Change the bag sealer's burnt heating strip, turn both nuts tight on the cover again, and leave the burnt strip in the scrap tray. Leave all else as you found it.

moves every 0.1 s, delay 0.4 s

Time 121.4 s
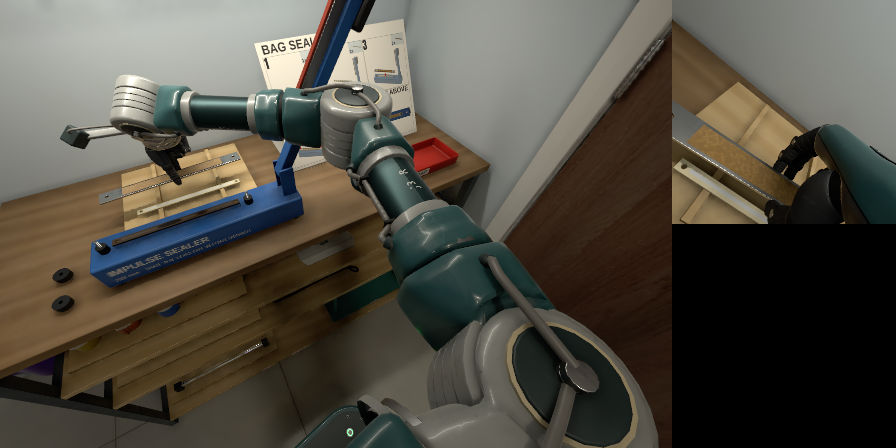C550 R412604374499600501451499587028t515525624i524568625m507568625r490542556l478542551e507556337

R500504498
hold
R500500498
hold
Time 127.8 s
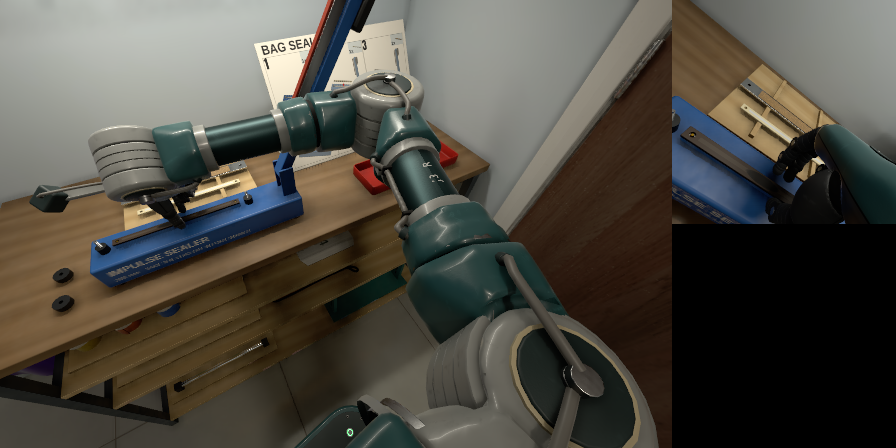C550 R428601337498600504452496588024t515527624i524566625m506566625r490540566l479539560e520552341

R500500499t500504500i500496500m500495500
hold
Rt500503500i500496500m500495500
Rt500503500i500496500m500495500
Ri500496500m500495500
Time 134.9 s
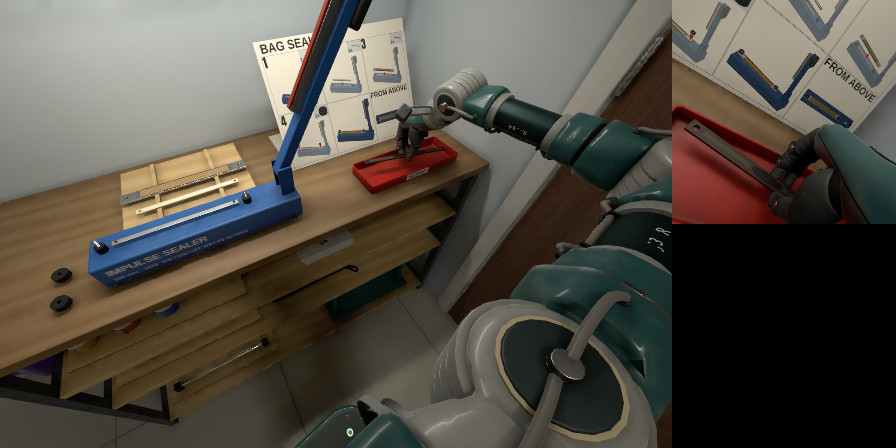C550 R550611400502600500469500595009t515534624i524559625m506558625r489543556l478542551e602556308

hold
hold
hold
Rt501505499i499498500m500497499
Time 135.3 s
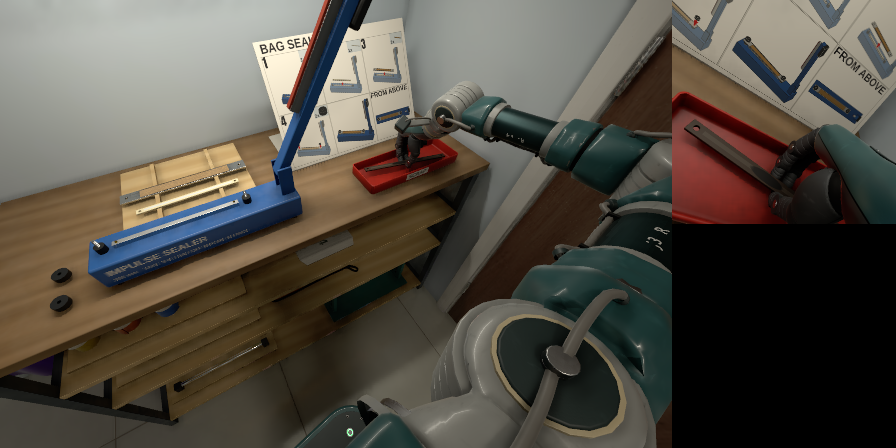C550 R550616400502600500469500595009t515534624i524559625m506558625r489543556l478542551e602557308

Rt499500500i500499500m500499500
Rt500499500i500501500m500501500
Rt500499500i500502500m500502500
Rt500499500i500503500m500503500
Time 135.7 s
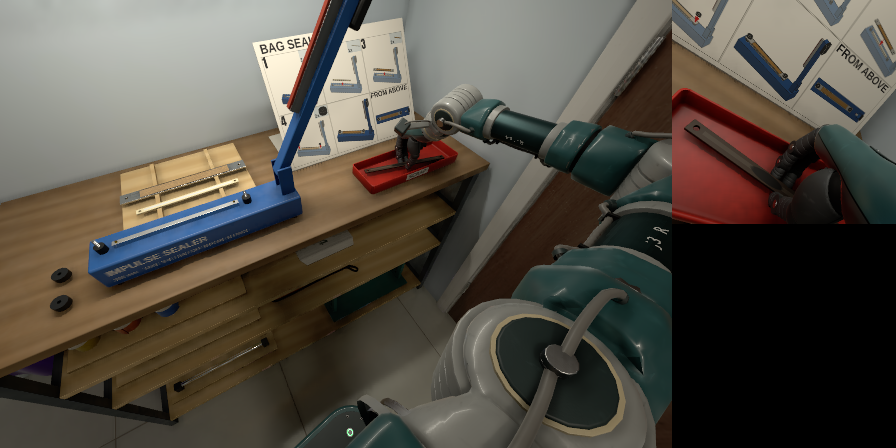C550 R550616399502600500469500595010t515534624i524559625m506558625r489543556l478542551e602557307

Rt500498500i500503500m500503500
Rm500504500r500499502l500500501
Rt500498500i500502500r500498504l501498503
Rr501497505l501497504
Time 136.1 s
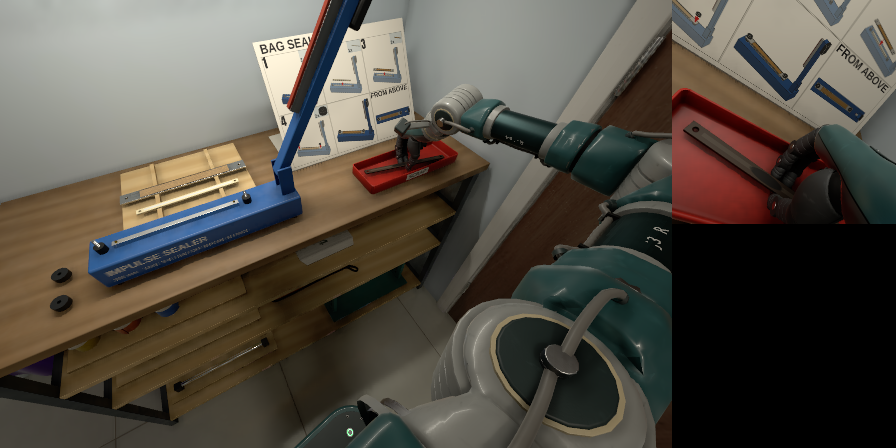C550 R550616399502600500469500595014t515532624i524561625m506561626r489543556l478542551e602557307

Ri500501500r500499506l501499505
R499495499t500498500i500502500m500502499r500500504l500500503
R499486499i500502500r500501503l500500503
R499479498r500500502
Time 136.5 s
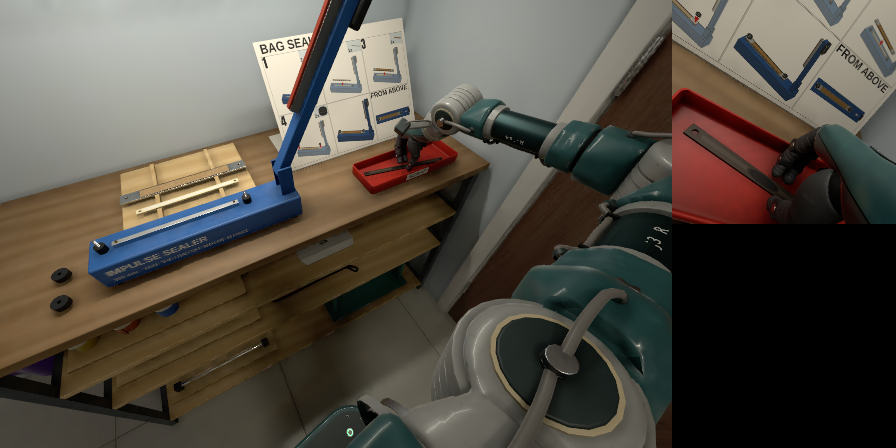C550 R550616399502600500469500595019t515530624i524564625m506564626r490541559l478540554e602557307

R498476496r500500502
R494478491l501500501
R487482483r500499501
R478486473
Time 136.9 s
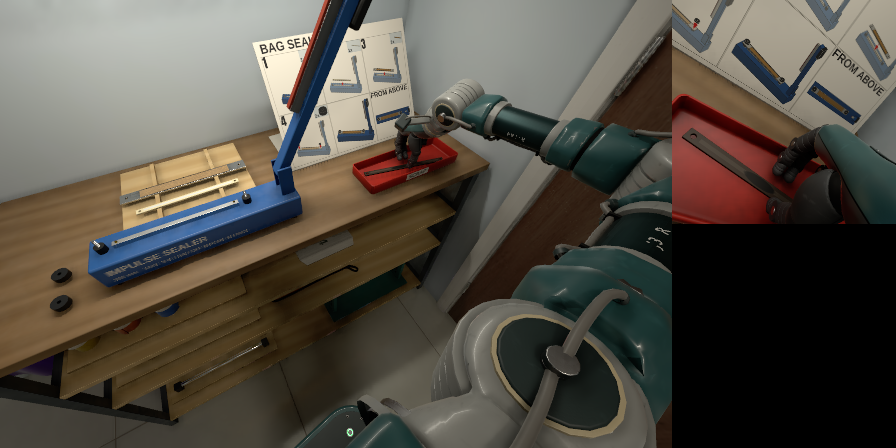C550 R550612399502600500469500595023t514528624i524566625m506566625r490541564l478539558e603556307

R470486463500501500500
R464485456500502500500
R460485452500504500500
R458486452500504500500
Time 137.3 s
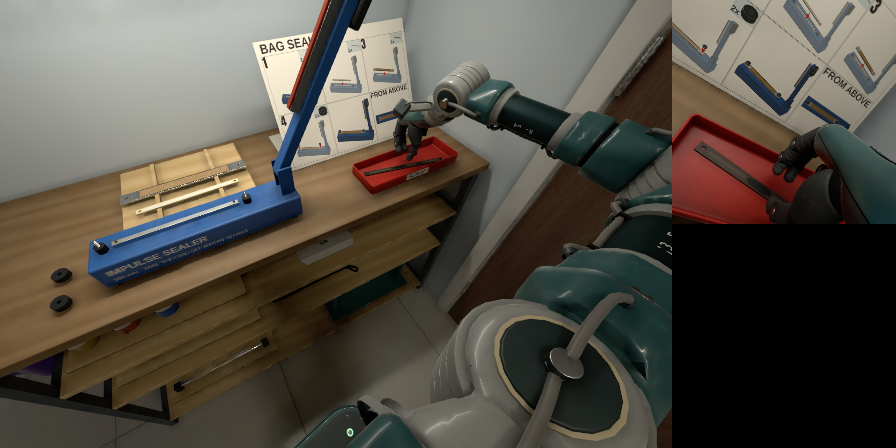C550 R545604393502600501469500595023t514528624i524566625m506566625r490540566l479539559e604556305

R457486454500504500500
R457486455499505501500
R455486455499506501500
R453486456500505500500
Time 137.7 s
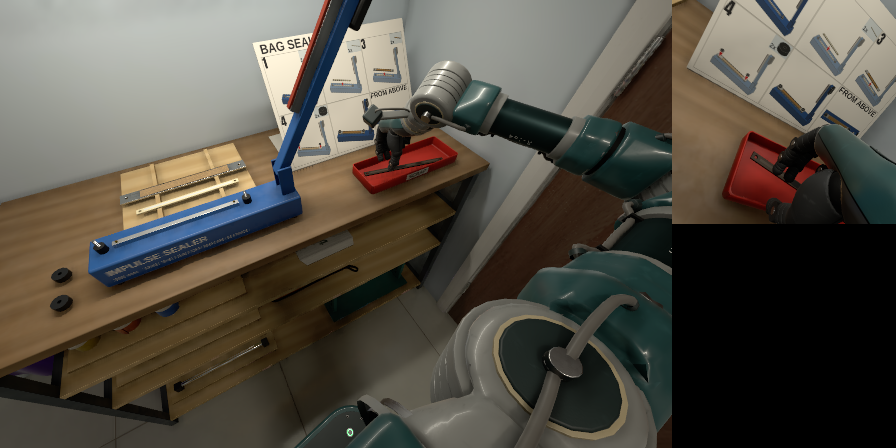C550 R529598374502600502474499596023t514528624i524566625m506566625r490540566l479539559e604555305

R452486459500504500500
R450486463
R446485467499501500500
R443486473500500500500
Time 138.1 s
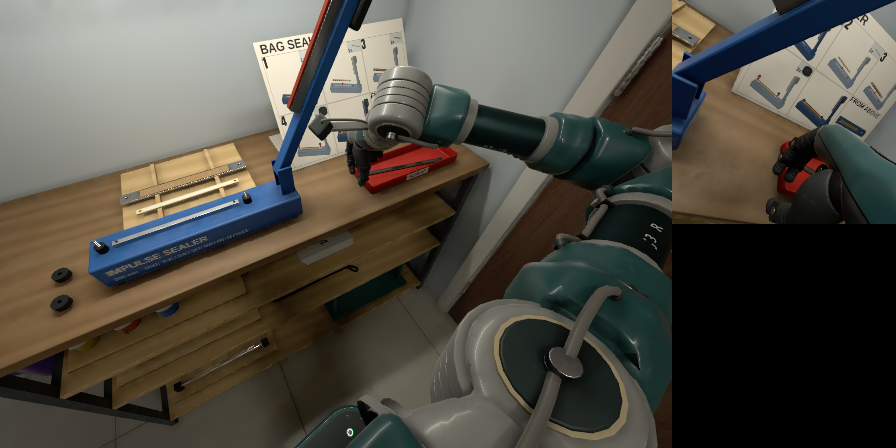C550 R508591354501600502482498598023t514528624i524566625m506566625r490540566l479539559e596556316

R443489481500499500500
R444493491500497500500
R444496500501495500500
R443501508501493501500
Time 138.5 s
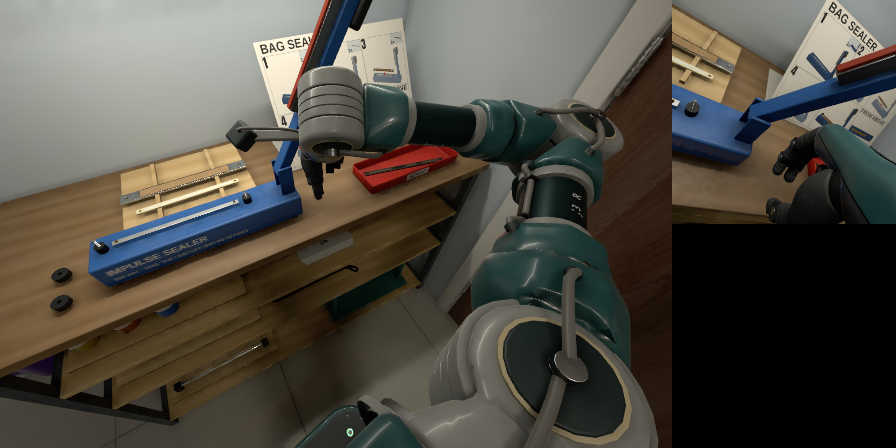C550 R488586342501600502484498599023t514528624i524566625m506566625r490540566l479539559e571557334

R441506516501491501500
R442511522501490501500
R445513526501490501500
R448516528501490502500
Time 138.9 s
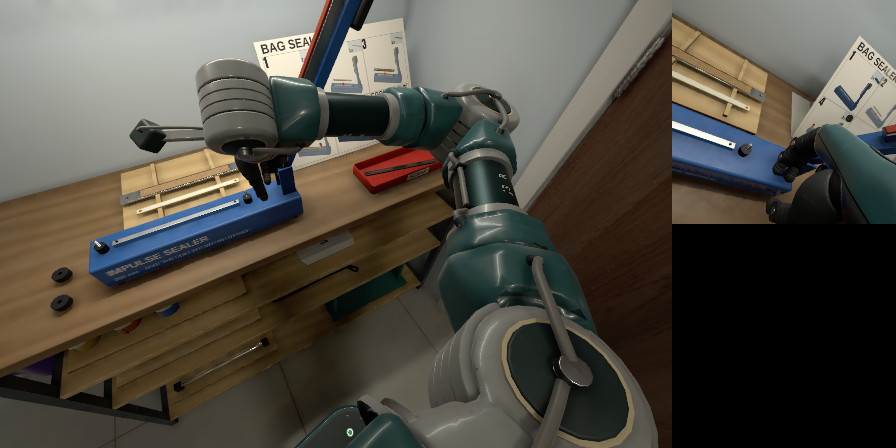C550 R465585342501600503477498597023t514528624i524566625m506566625r490540566l479539559e547556341

R450519529501490502500
R453522529501490501500e473491499
R456525529501492501500e473491497
R464525526501494502500e474505496
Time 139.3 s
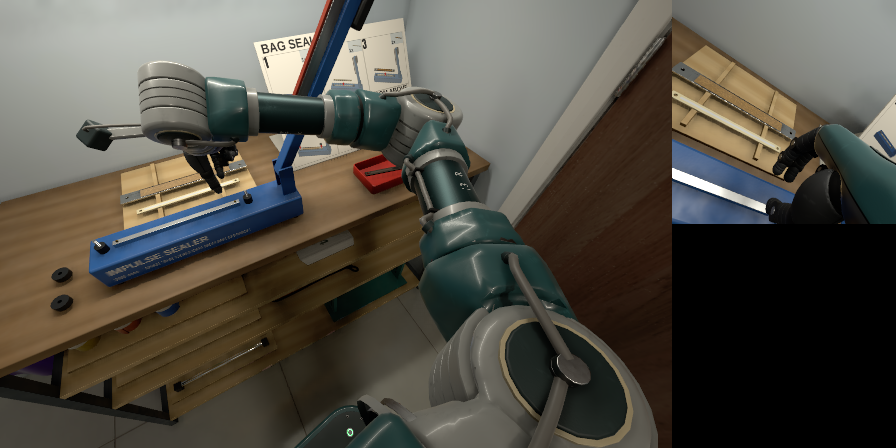C550 R441590352500600503464497593023t514528624i524566625m506566625r490540566l479539559e531559342

R474526519501496502500e481515496
R484522512
R493518505
R499512501
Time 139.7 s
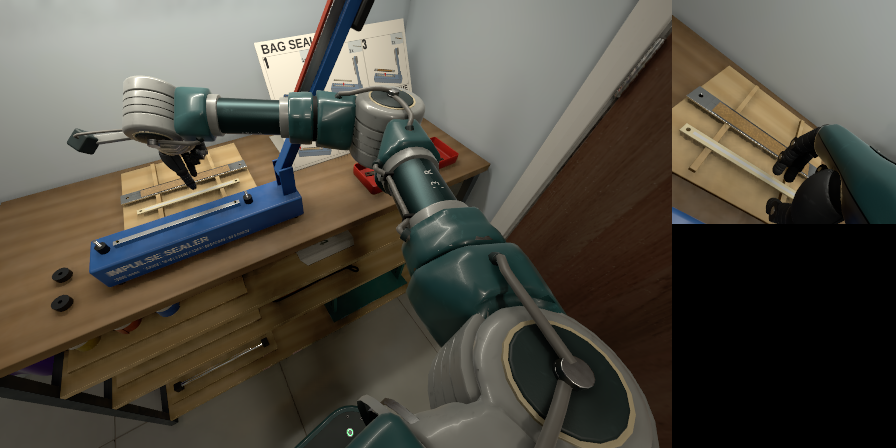C550 R423601364499600502453498588023t514528624i524566625m506566625r490540566l479539559e519558340

R500505500
hold
hold
hold
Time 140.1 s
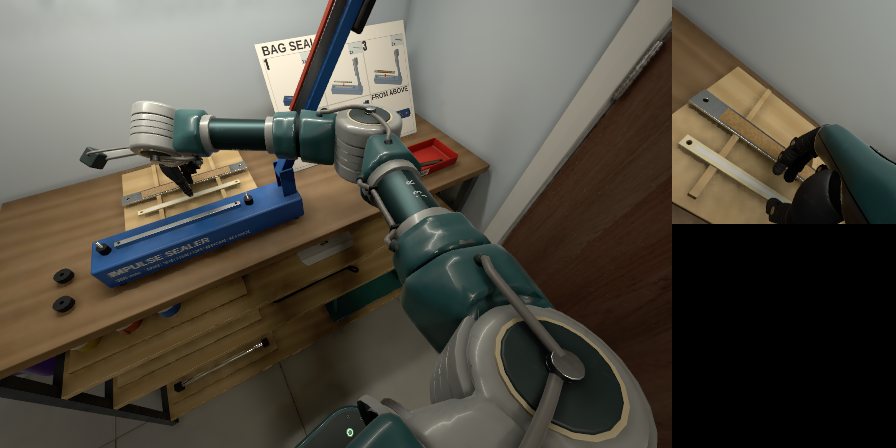C550 R418609367498600503452496588023t514528624i524566625m506566625r490540566l479539559e515563339

hold
hold
R501500499
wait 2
R500499499
hold
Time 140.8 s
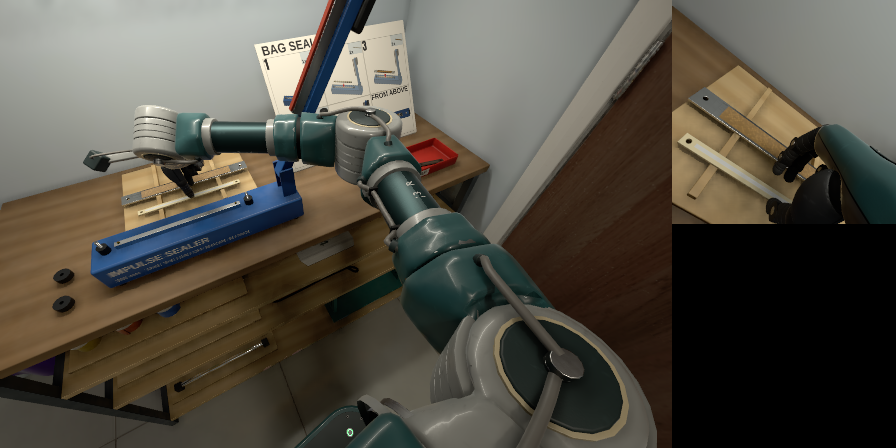C550 R418610367498600503452496588023t514528624i524566625m506566625r490540566l479539559e515563339

R500500499
R499503499
R499507499501500499500
R499510498
R499510498
R499509499
R499507499
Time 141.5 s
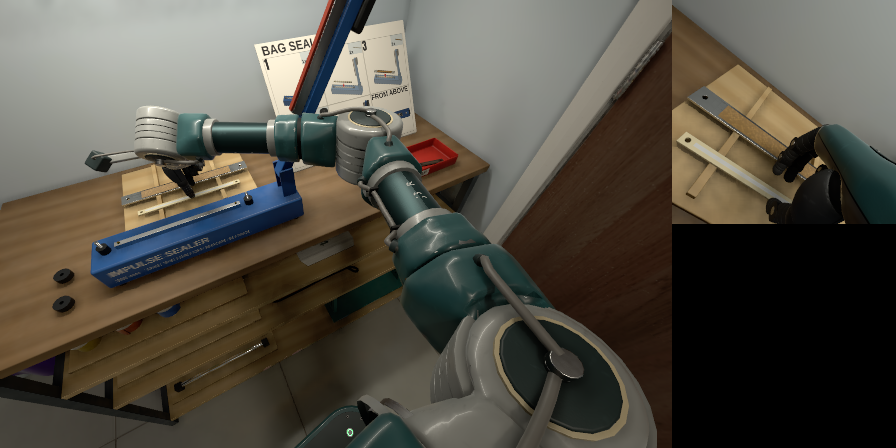C550 R418611367498600504452496588023t514528624i524566625m506566625r490540566l479539559e515564339

R500504499
hold
hold
Rt501505500i500495500m500496500
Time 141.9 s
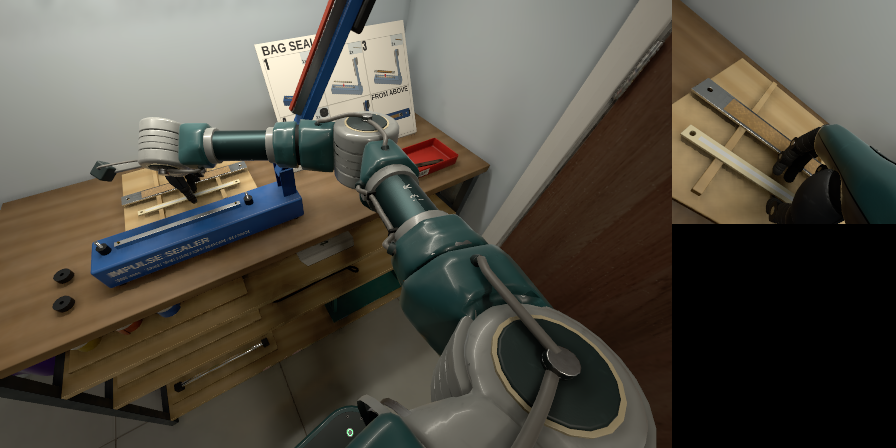C550 R418615367498600504452496588023t514528624i524566625m506566625r490540566l479539559e515566339

hold
Ri500495500m500496500
Rt500504500i500495500m500496500
Ri500495500m500496500
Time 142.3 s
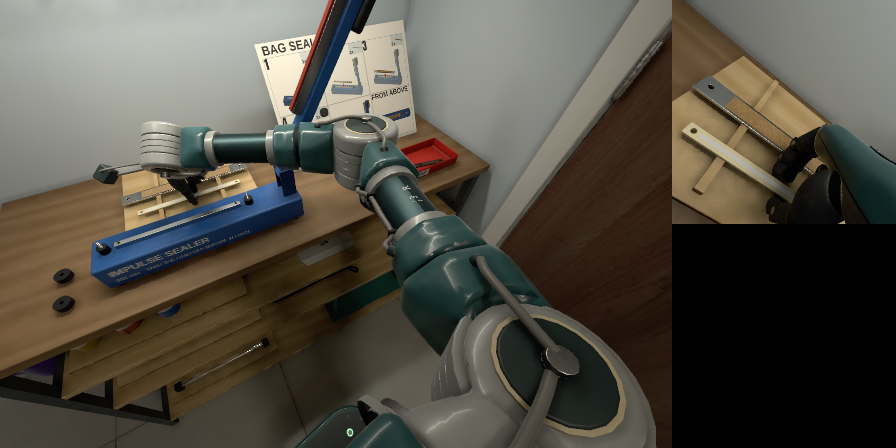C550 R418616367498600504452496588021t515529624i524565625m506566625r490540566l479539559e515566339

Rt500499500i500499500m500496500
Rt500502499i500498499m501500500
Rt501508498i499496499m500499499r500500499l500500499
Rt501513496i499494498m500498498r500500497l500500497
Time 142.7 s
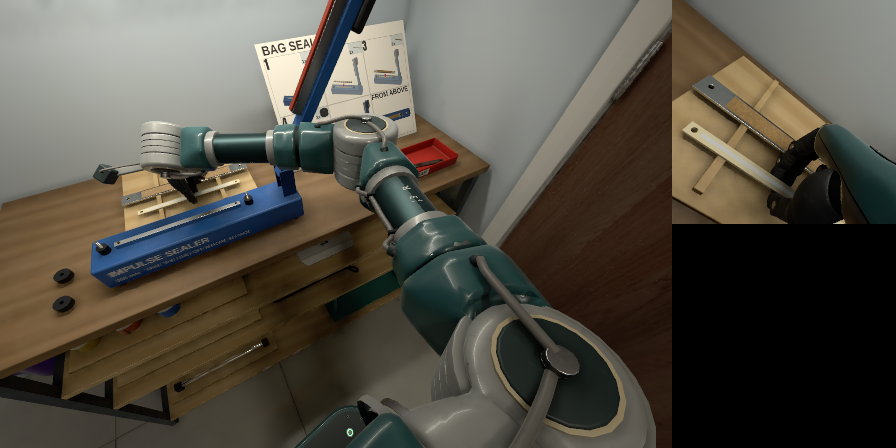C550 R418616367498600504452496588012t515533625i524559626m506560625r490540566l479539559e515566339

Rt501513496m499496498
R500498499i499493498m500495498r500500497l501500497
R500497499r500500497
R500495499l501501498
